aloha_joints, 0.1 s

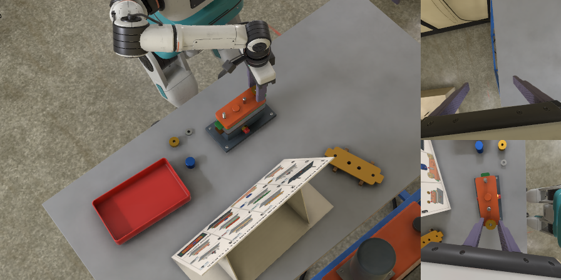R joints 134 25 -121 98 -51 78 165, 438 -117 1043, 0 0 -100, -95 30 0, 41. L joints -35 134 26 72 129 -86 4, 493 453 1059, 0 0 -100, 0 -100 0, 128. Torso joints 330. Base. Camera 1082 -727 2562, -36 24 -90, 65 76 -6
[-0.612, 2.343, 0.450, 1.255, 2.247, -1.498, 0.067, 1.00, 2.346, 0.441, -2.118, 1.702, -0.897, 1.367, 2.874, 0.32, 0.330, 0.000, 0.000, 0.000]

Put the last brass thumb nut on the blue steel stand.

[-0.611, 2.343, 0.449, 1.255, 2.247, -1.498, 0.067, 1.00, 2.347, 0.441, -2.117, 1.703, -0.897, 1.367, 2.873, 0.01, 0.330, 0.000, 0.000, 0.000]
